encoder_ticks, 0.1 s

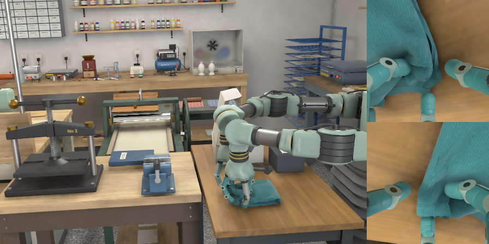R joints 94 6 -94 51 -112 106 111, 615 -23 24, -6 10 -99, 17 98 9, 44, tips 0 -30 147, 26 15 147, -26 15 147. L joints 96 17 -97 62 -109 104 111, 608 96 24, -6 -11 -99, -18 98 -10, 44, tips 0 30 147, 26 -15 147, -26 -15 147. Torso joints 267. Base. Camera 860 1265 622, -6 -96 -27, -100 7 -3
3119,2113,978,2630,772,3259,3313,44,0,-30,147,26,15,147,-26,15,147,3135,2241,949,2748,811,3231,3315,44,0,30,147,26,-15,147,-26,-15,147,267,0,0,2048

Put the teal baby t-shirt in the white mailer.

3118,2116,979,2635,771,3257,3317,45,0,-30,147,26,15,147,-26,15,147,3134,2242,949,2751,810,3230,3318,46,0,31,147,27,-16,147,-26,-15,147,267,0,0,2048
